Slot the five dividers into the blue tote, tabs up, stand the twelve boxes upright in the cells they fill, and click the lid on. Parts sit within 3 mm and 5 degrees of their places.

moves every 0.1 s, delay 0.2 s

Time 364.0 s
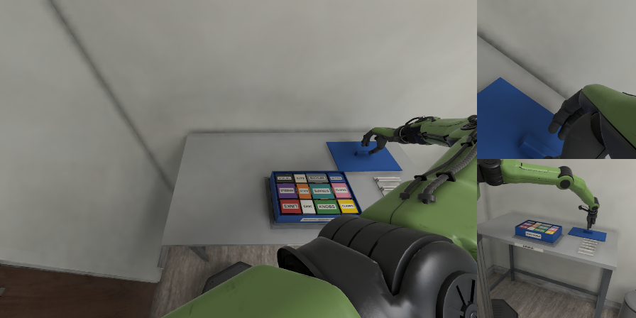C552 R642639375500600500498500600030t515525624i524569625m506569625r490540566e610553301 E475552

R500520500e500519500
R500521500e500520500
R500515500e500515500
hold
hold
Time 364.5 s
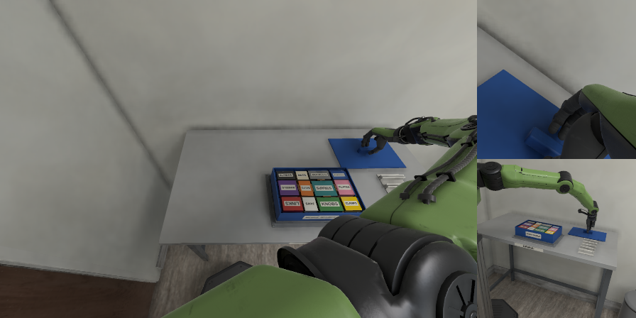C552 R642639375500600500498500600030t515525624i524569625m506569625r490540566e610553301 E475552

hold
hold
hold
Rt500504500i500495500m500496500
hold
Rt500504500i500495500m500496500
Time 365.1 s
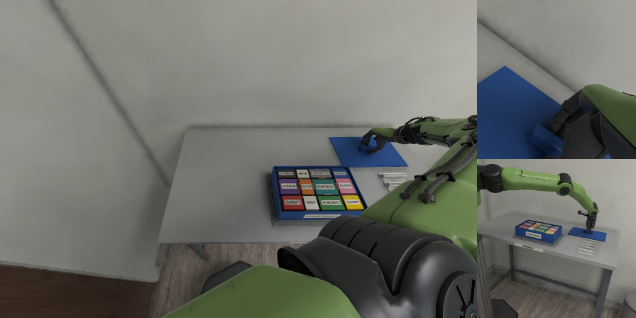C552 R642639375500600500498500600030t515525624i524569625m506569625r490540566e610553301 E475552

Rt500503500i500495500m500496500
Rt500503500i500495500m500496500
Rt500503500i500495500m500496500
Rt500503500i500495500m500496500
Rt500503500i499500500m500496500
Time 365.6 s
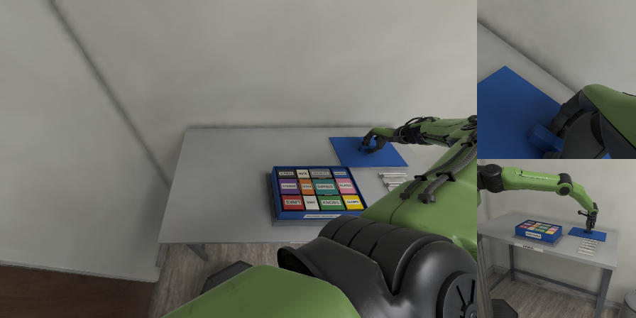C552 R642639375500600500498500600016t515531624i524561626m506562625r490540566e610553301 E475552

Rt499499500m500495500
Rt500502500i500497499m500499500
Rt500506498i500494498m500498498r500500498
Rt501510497i500493498m500498498r500500497
Ri499495499
R500499500i499495499m500497499r500500497
R500495500r500500497e500495500
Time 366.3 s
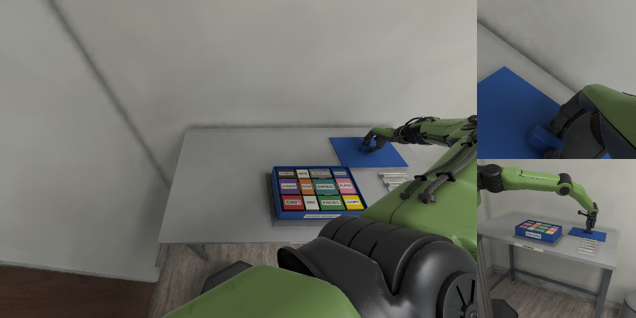C552 R642639375500600500498500600013t515532624i524559625m506559625r490540564e610553301 E475552

R500487500i499494498e500488500
R500479500r500500497e500480500
R499472499e499476501
R499469499t501508498r500501497e499475502
R499471499e499475501
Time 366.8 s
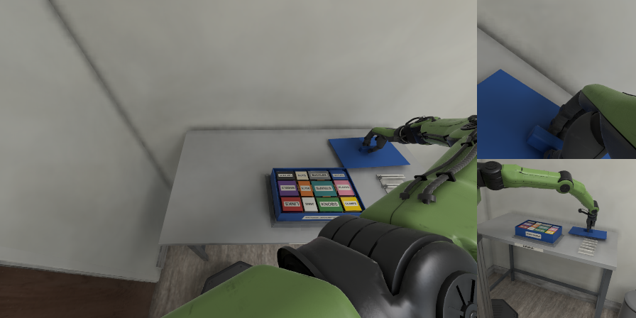C552 R642639375500600500498500600012t515532624i524559626m507560625r490540560e610553301 E475552

R499473499e500476501
R499474499r500501498e500476500
R499474499e500476500
R498475498e500476500
R498475498e500477500
